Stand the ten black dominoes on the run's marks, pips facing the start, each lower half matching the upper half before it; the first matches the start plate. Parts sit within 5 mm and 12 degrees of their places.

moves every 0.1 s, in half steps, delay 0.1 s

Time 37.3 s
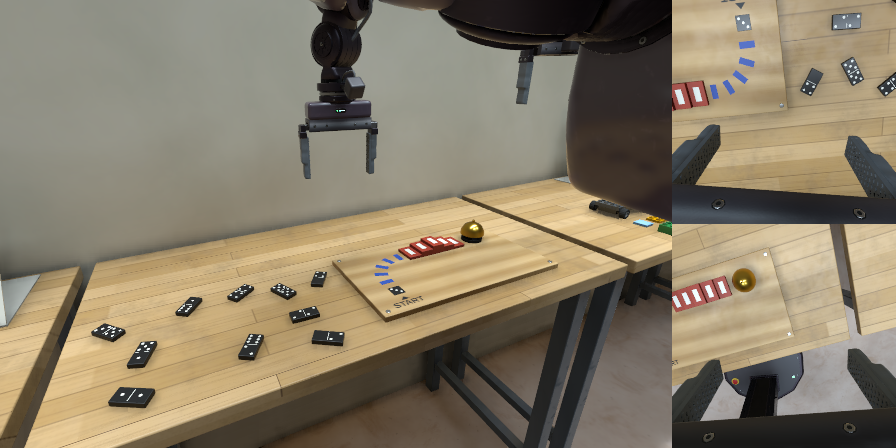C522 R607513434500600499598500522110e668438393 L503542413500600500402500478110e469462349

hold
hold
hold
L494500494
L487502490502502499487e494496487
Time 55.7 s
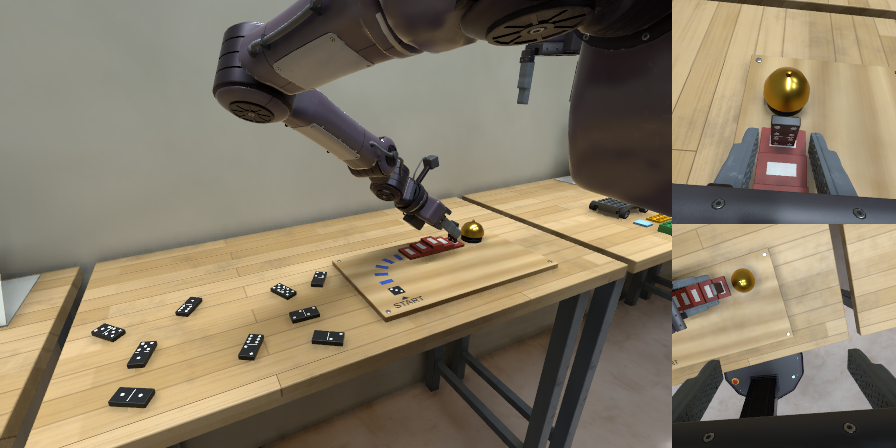C522 R607513434500600499598500522110e669438393 L566582439570565531541499409044e479498362

L480482491
L492490495
hold
hold
L499498498
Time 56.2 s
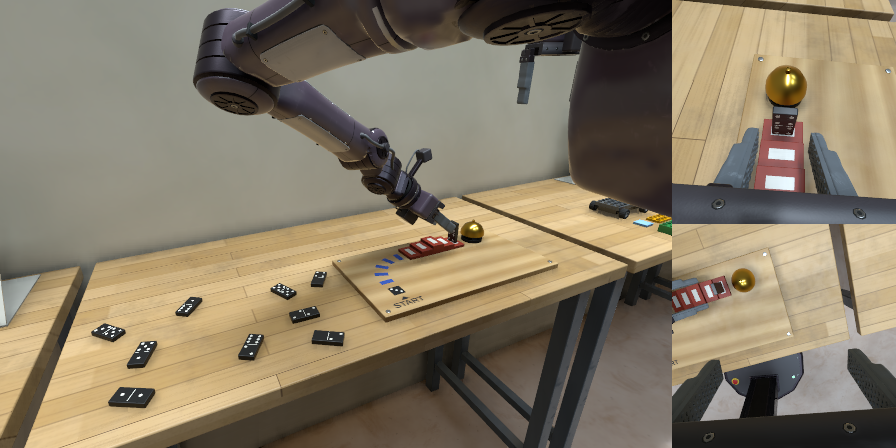C522 R607513434500600499598500522110e669438393 L562578437570564531540499409044e476495359

L492492495
L485486491
L473482483495498503500
L464480480489496505500
L452480475479494508500
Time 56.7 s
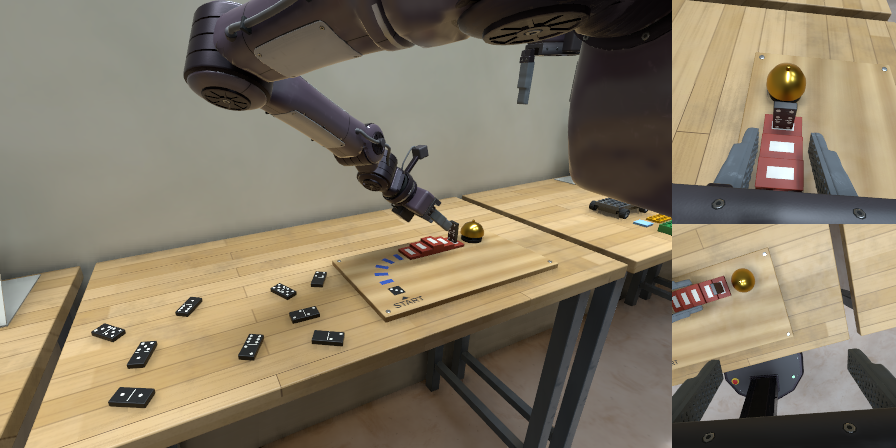C522 R607513434500600499598500522110e669438393 L558576435569566530541498409044e473493357

L443482472471490511500
L444486473468488513500
L447494474469488514500
L450496476469488514500
L453494477468486517500
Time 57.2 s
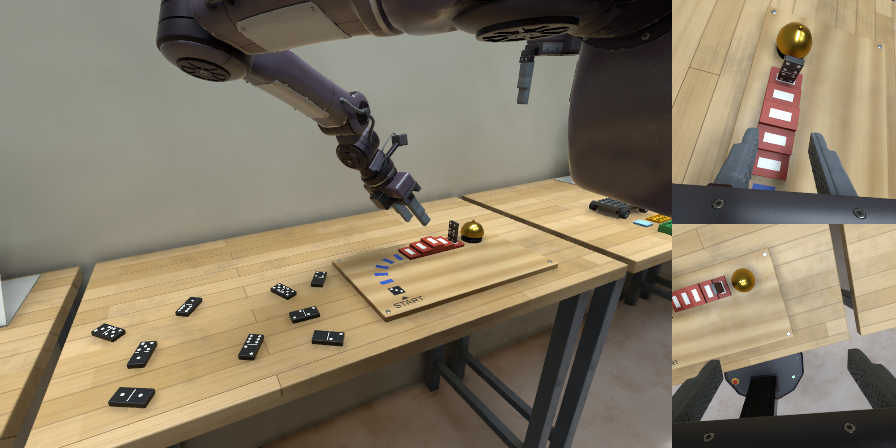C522 R607513434500600499598500522110e669438393 L544572429559578518551481416044e470485354

L456494478468486517500
L456494478471486518500
L458496477471486518500
L460498477472486519500
L459502478472486519500
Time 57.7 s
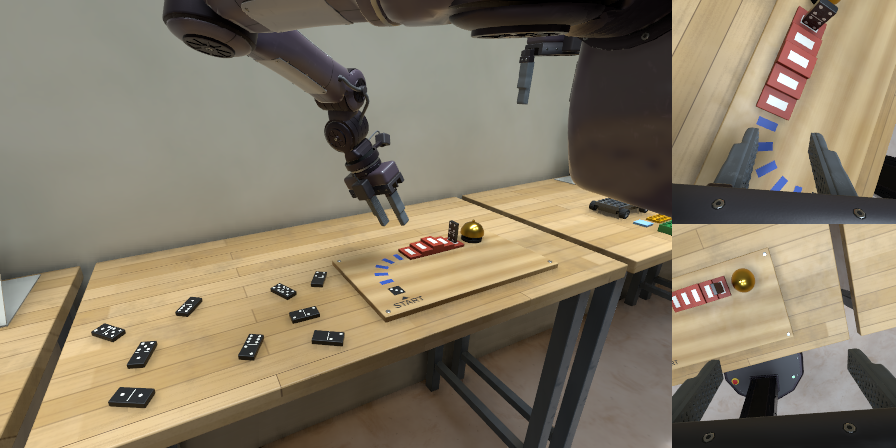C522 R607513434500600499598500522110e669438393 L531571423544590501565468431044e472479357

L457502480473484521500
L459504478475484520500e528484530
L458506477476484522500
L458506477474484523500
L459508478474484523500
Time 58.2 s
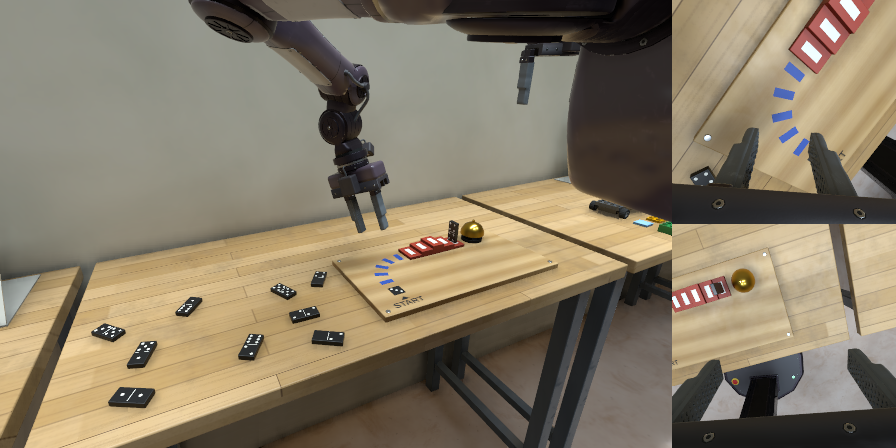C522 R607513434500600499598500522110e668438393 L518573418527595483581468451044e477475363

L459510478477484524500
L460510477478484525496e541492536
L459512476479484527500
L459514478481486526500e549502538
L456518478481486526506e555508539
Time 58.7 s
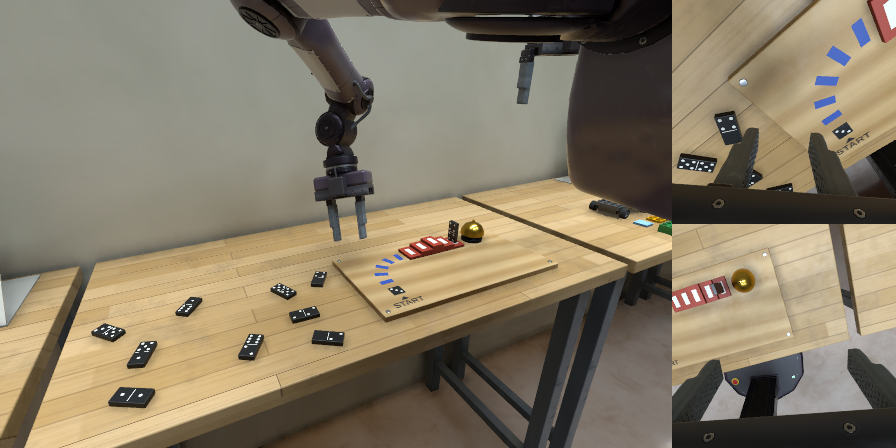C522 R607513434500600499598500522110e668438393 L506576412509593465594480471044e487474372

L452522480481486526500
L454530479484488524500
L459534478490492518500
L471532480495496510500
L483528484498498504500
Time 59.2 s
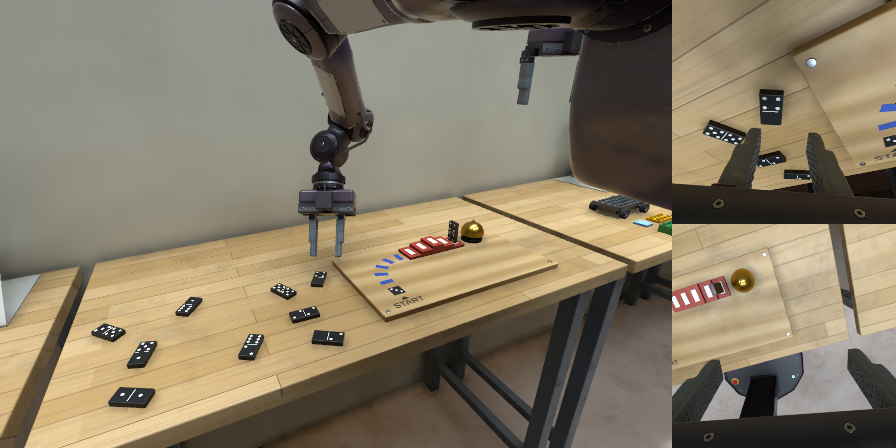C522 R607513434500600499598500522110e669437393 L494583408494587451599498485040e498480379

L492522491
L497514495
L501506497
hold
hold
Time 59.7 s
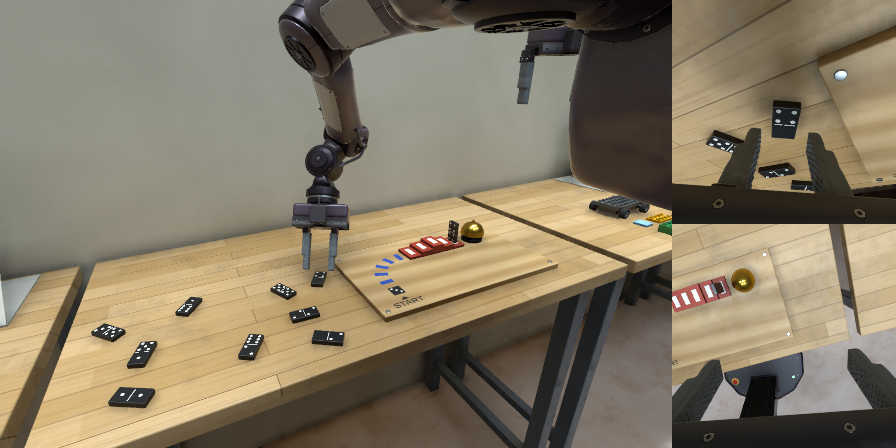C522 R607513434500600499598500522110e669437393 L491589406493586450599499485040e499484379

hold
hold
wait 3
Re493510500 L501504494500500500496
L500510493
L499512494
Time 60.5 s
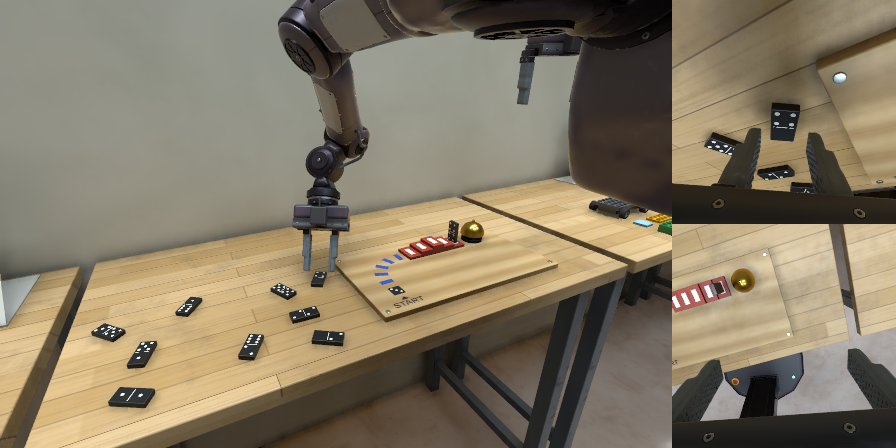C522 R607513434500600499598500522110e669438393 L491590406493586450599499485040e498485379

L501510497503500501506
L502510496
L502508496
L502506496
L501504497
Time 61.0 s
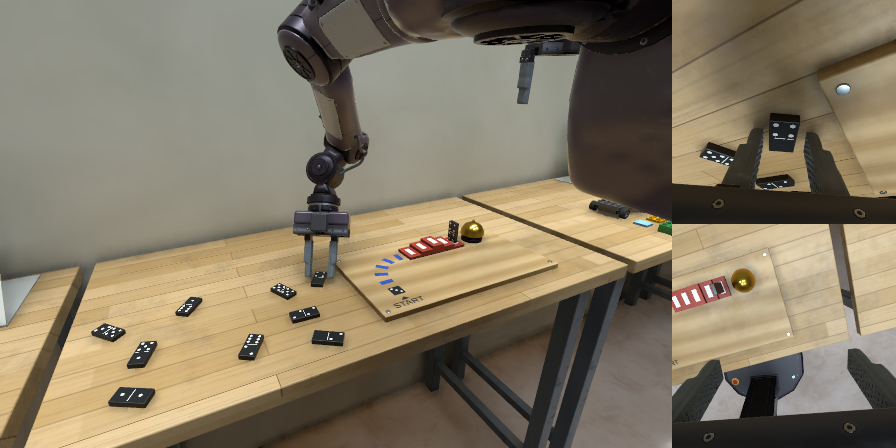C522 R607513434500600499598500522110e669438393 L491593406493587451599500485036e498487379

hold
hold
L500496496500500500497
hold
L501498497
hold
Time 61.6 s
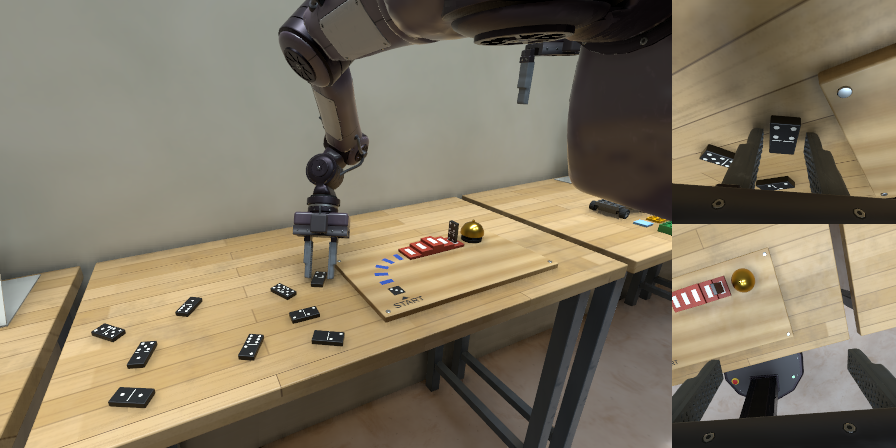C522 R607513434500600499598500522110e669438393 L491593406493587451599500485036e498487379

L502498496500500500497
hold
L500498496500500500497
hold
L501498497500500500497
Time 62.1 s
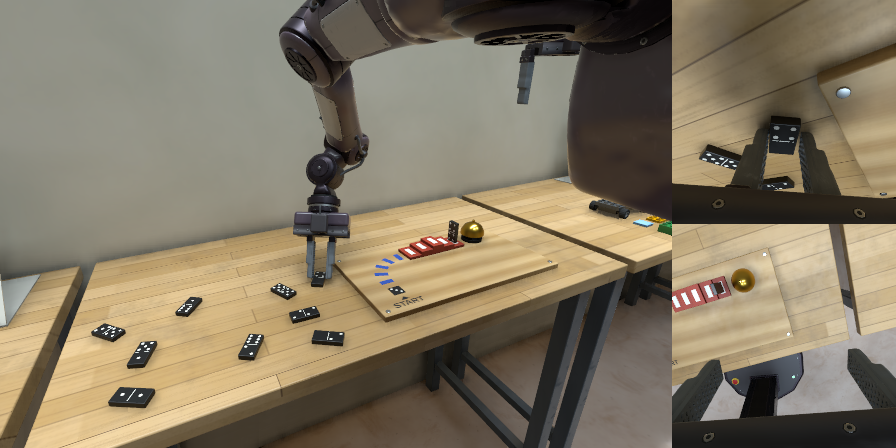C522 R607513434500600499598500522110e669438393 L491593406493587451599499485027e499487379

hold
L501498494500500500497
hold
L501498497500500500497
hold
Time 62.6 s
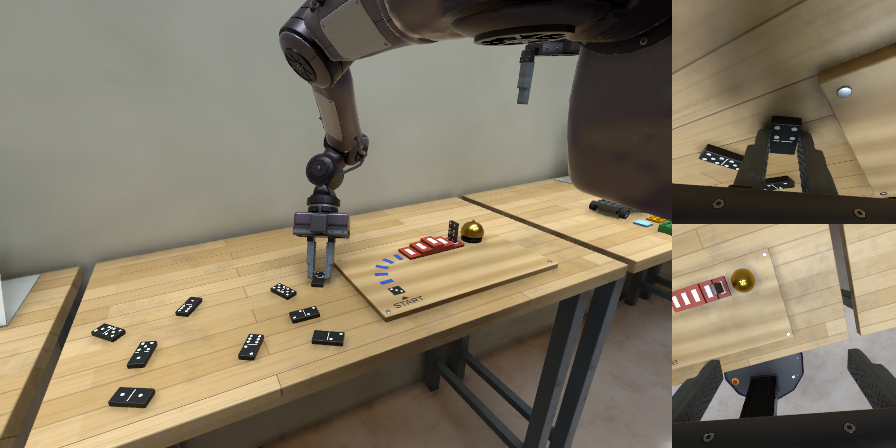C522 R607513434500600499598500522110e669438393 L491593406493587451599499485024e499487379

L501498497500500500497
hold
hold
L502490496
L505478497
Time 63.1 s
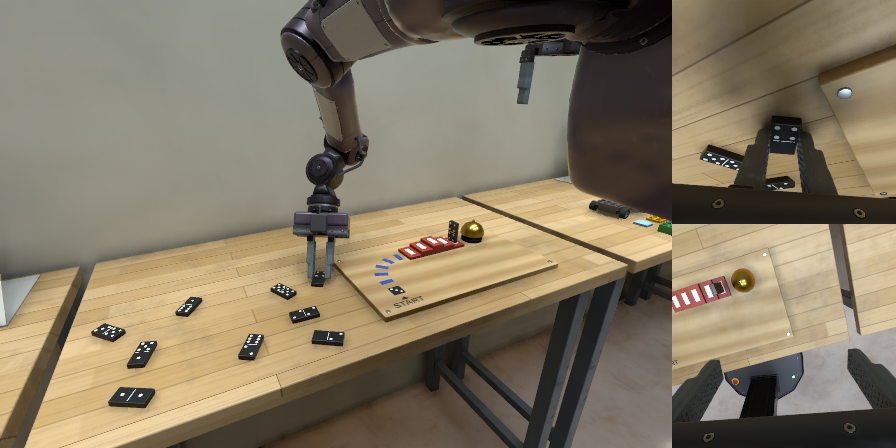C522 R607513434500600499598500522110e669438393 L491593406493587450599499485024e499488379

L511464498502502496500
L516454499506504491500
L526446505513508483500
L535444511516510476500
L538450516518512472500
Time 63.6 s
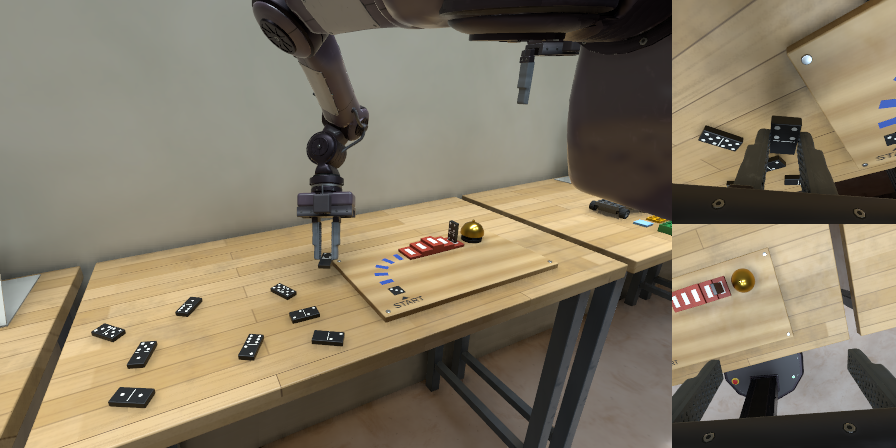C522 R607513434500600499598500522110e669438393 L496581407500590457598491480024e492478375

L538460516520514471500
L540470515523514472500
L540476515523514472500
L540480515522516475500
L540482515524516474500
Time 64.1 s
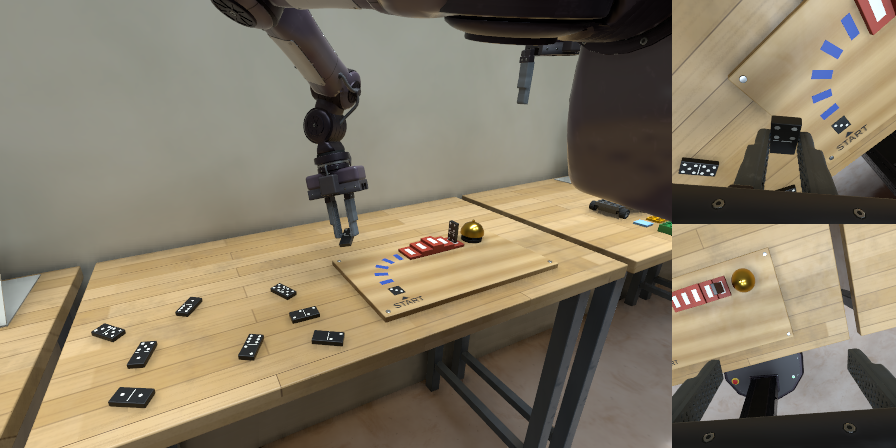C522 R607513434500600499598500522110e669438393 L507572412520595474589472464024e480471365

L541484517525514475500
L539484518525514475500
L539486518526514477500
L541490517526512477500
L542492514529512478500
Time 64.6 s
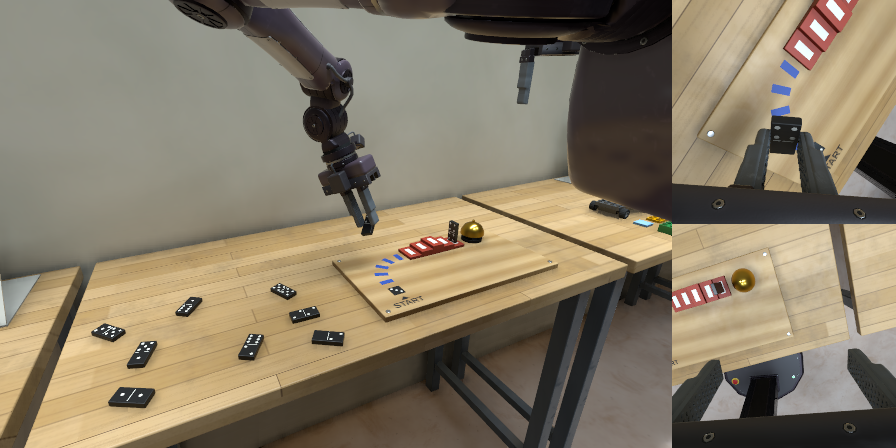C522 R607513434500600499598500522110e668438393 L518568418539592492574464444024e472472356

L542490514529514478500
L545492517530514479500
L548494520530512479500
L545496519530512479500e494518490
L545498519531512481500
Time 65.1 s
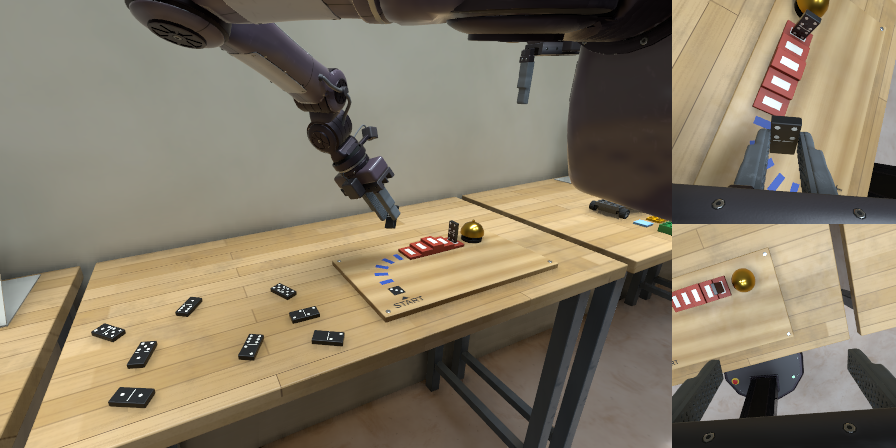C522 R607513434500600499598500522110e668438393 L530567423557581510559468426024e467478349

L546500518532510483500
L549502519532510483500
L550504521534510484500
L553508521534508484500
L558514525533508485500
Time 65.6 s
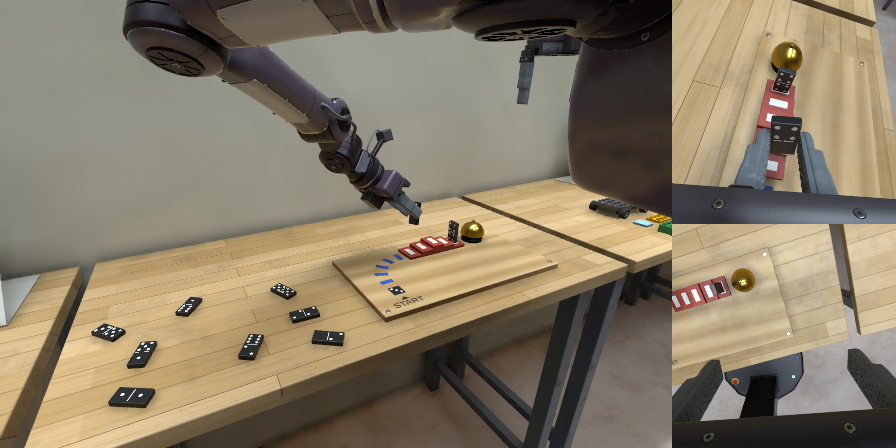C522 R607513434500600499598500522110e669438393 L544568429572565526546484413024e466484347

L562520528533508485500
L558528525526504489500
L546534521515502493500
L533534515507500496500
L521528508
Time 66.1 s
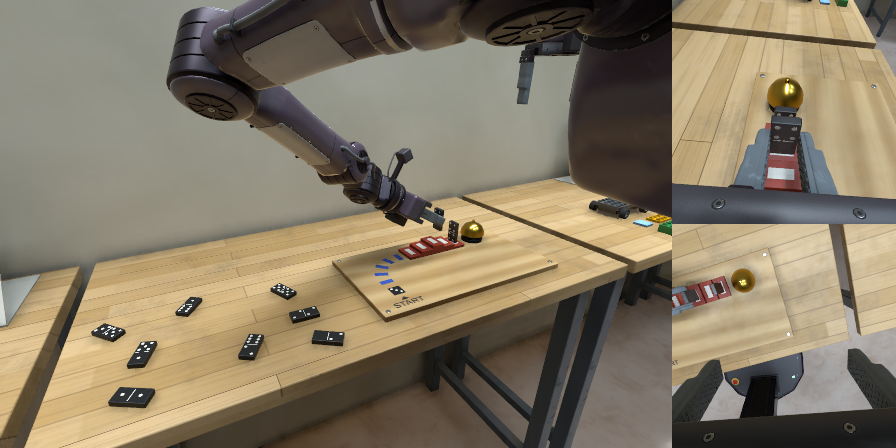C522 R607513434500600499598500522110e669438393 L558575436579550534540499408024e471496353

L513520502
L508512498
L503506498501500502500
hold
hold
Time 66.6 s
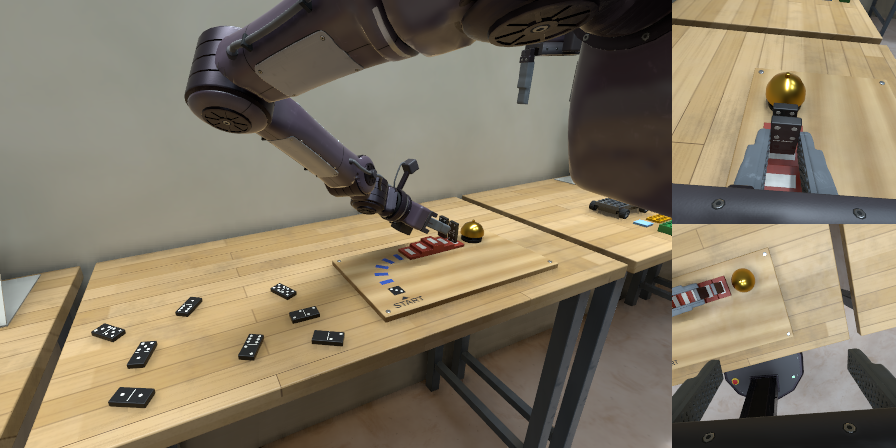C522 R607513434500600499598500522110e669438393 L561579436579550535541500409024e474500356

hold
hold
hold
L500500500
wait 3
L502500496
L504504495499500498500
